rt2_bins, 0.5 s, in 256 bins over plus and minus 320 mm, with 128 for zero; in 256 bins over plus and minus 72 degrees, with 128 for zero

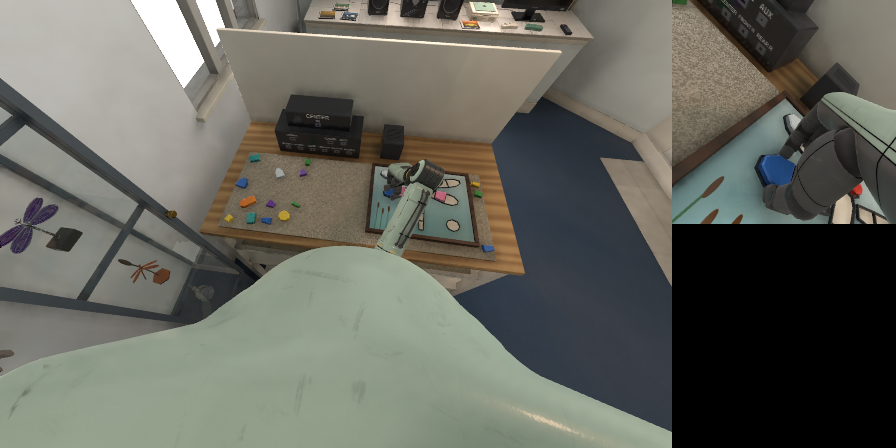R 638 -146 41, 0 0 -100, 98 21 0, 23, tips 20 26 149, 20 85 150, 8 53 80, -13 50 71. Camera 94 7 746, 47 5 -88, 12 -99 0

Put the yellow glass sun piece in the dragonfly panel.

0 128 128 135 128 128 128 195 128 127 128 128 129 128 128 128 130 128 127 130
